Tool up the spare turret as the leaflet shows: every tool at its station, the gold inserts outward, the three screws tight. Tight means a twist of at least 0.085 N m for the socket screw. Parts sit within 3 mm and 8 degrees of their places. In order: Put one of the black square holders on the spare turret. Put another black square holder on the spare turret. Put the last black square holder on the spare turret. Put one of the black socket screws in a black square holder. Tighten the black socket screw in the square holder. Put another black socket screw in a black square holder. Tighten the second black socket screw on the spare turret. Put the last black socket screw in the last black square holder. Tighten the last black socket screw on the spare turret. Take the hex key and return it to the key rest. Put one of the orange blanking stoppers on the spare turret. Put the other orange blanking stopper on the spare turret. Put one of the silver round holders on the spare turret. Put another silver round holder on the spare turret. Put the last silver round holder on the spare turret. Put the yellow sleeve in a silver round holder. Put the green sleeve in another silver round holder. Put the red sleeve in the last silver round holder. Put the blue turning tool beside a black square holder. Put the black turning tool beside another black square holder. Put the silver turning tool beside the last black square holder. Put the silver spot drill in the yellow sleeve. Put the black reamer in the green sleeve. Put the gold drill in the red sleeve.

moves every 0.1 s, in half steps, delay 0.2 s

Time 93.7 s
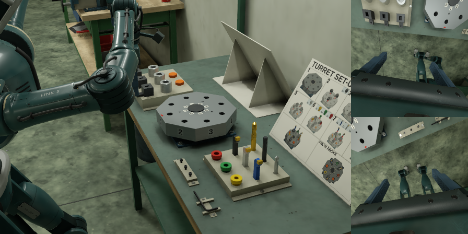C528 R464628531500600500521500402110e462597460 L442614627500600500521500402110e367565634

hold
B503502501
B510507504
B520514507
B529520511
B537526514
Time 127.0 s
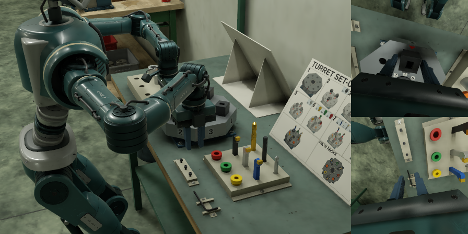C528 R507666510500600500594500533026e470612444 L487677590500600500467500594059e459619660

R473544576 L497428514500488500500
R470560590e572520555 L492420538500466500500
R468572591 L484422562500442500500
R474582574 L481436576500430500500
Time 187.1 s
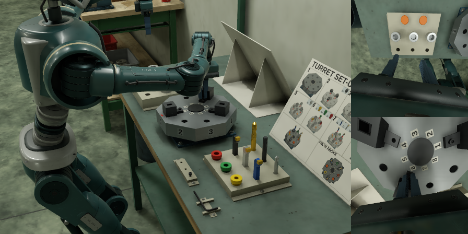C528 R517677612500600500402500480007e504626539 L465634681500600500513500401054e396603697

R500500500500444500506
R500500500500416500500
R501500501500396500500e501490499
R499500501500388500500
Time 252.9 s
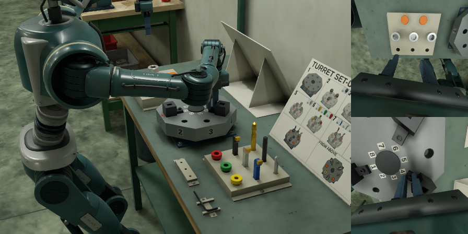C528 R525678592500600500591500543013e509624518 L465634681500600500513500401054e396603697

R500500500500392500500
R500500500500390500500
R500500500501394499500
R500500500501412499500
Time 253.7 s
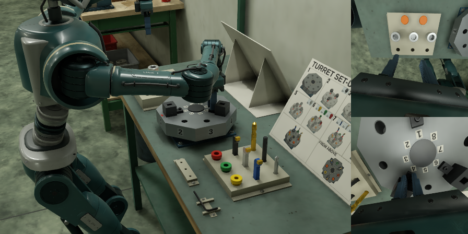C528 R524678592500600501466499594013e509622518 L465634681500600500513500401054e396603697

hold
R500500500500526500486
R500500500500554500500
R500500500500580500500
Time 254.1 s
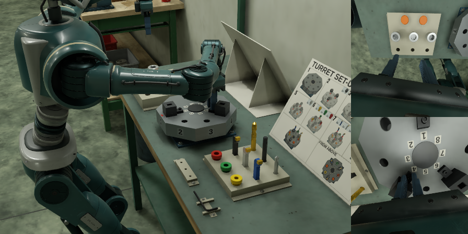C528 R524678592500600501460499592013e509621518 L465634681500600500513500401054e396603697

R501500501500598500500
R501500501500608500500
R501500501500610500500e500502503
R500500500500610500500
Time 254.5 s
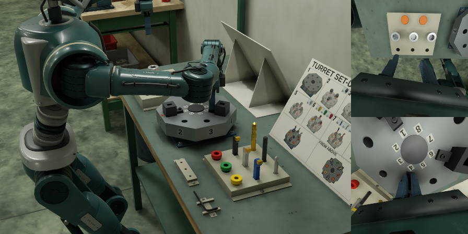C528 R525678592500600500515500599008e509622518 L465634681500600500513500401054e396603697

R500500500500608500500
R500500500500610500500
R500500500500610500500e499504499
R500500500500610500500
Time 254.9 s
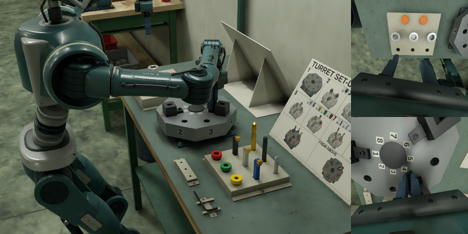C528 R525678592500600500582500557008e509624518 L465634681500600500513500401054e396603697

R500500500500610500500
R500500500500610500500
R500500500500610500500e499508501
R500500500500610500500
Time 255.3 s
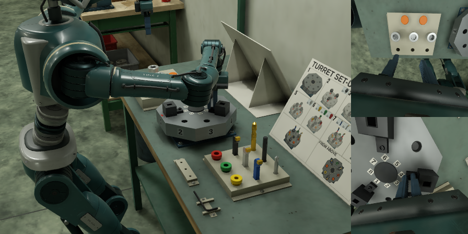C528 R525678592500600500598500479008e509625519 L465634681500600500513500401054e396603697

R500500500500610500500
R500500500500608500500e499506499
R500500500500610500500
R500500500500610500500
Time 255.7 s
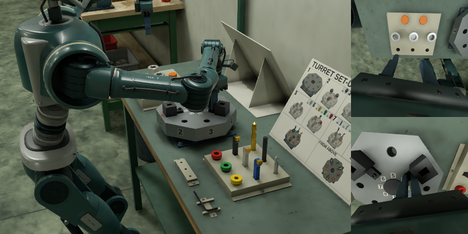C528 R525678592500600499551500414008e508628519 L465634681500600500513500401054e396603697

R500500500500610500500
R500500500500610500500
R501500501500610500500e497508500
R501500501500610500500
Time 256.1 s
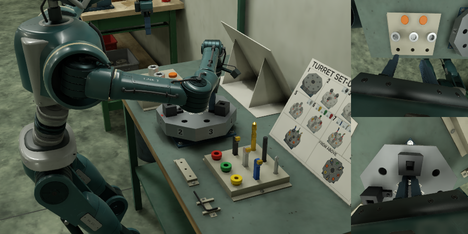C528 R525678592500600500472499404008e508630519 L465634681500600500513500401054e396603697

R501500501500606500500
R500500500500590500500
R500500500501568499500
R501500501501536499500
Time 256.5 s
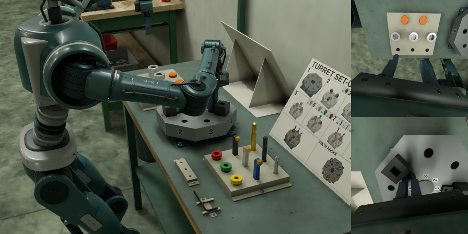C528 R524678592499600500411499454008e507632520 L465634681500600500513500401054e396603697

R501500501500512500500
hold
hold
R501500501500474500514e503490497
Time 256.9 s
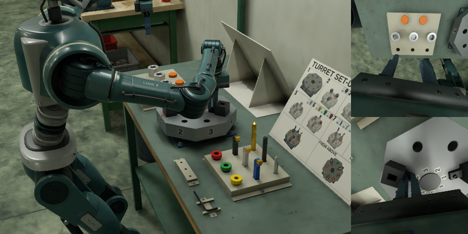C528 R524678592499600500401500485008e506634520 L465634681500600500513500401054e396603697

R499500501500444500505
R499500501500418500500
R500500500500400500500
R501500499500390500500e504484496
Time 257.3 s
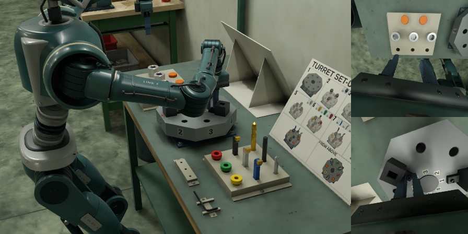C528 R524678592500600500406500466013e507633520 L465634681500600500513500401054e396603697

R500500500500388500500
R500500500500388500500
R500500500500388500500
R500500500500388500500e504482499
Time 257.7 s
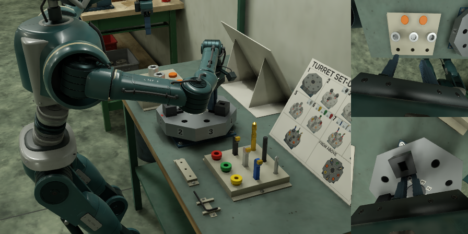C528 R525678592500600500458500409013e508630519 L465634681500600500513500401054e396603697

R500500500500388500500
R500500500500388500500
R500500500500388500500
R501500501500390500500
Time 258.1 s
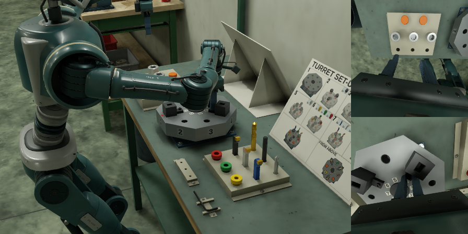C528 R525678592500600500539500408013e508627519 L465634681500600500513500401054e396603697

R500500500500388500500
R500500500500388500500e503486500
R500500500500390500500
R500500500500388500500
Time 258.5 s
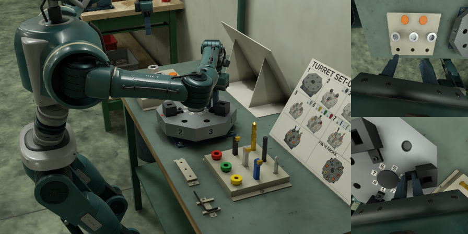C528 R525678592500600500594500467013e509626519 L465634681500600500513500401054e396603697

R500502500500390500500
R500500500500388500500
R500500500500388500500e501490499
R500500500500388500500
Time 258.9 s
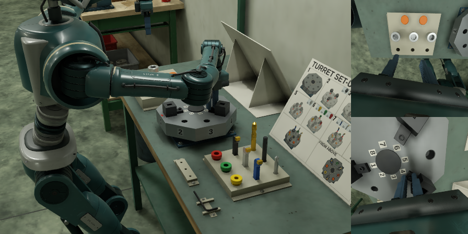C528 R525678592500600500588500547013e509624519 L465634681500600500513500401054e396603697

R500500500500388500500
R500500500500390500500
R500500500500394500500e501488499
R500498500500408500500
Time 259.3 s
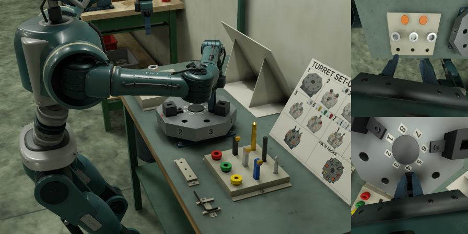C528 R525678592500600500524500597013e509622519 L465634681500600500513500401054e396603697

R500498500500432500500
R500500500500462500500
hold
hold
